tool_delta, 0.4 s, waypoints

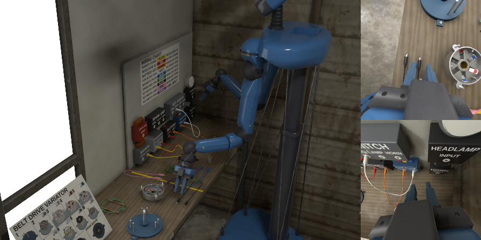R 152 1031 2660, -56 82 11, 18 0 98, 26. L 3 1198 1779, -23 87 -44, -88 0 47, 26. Base. Camera 1256, 0 41 91, 100 -1 0

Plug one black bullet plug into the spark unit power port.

R500500500 L485499540502500497500
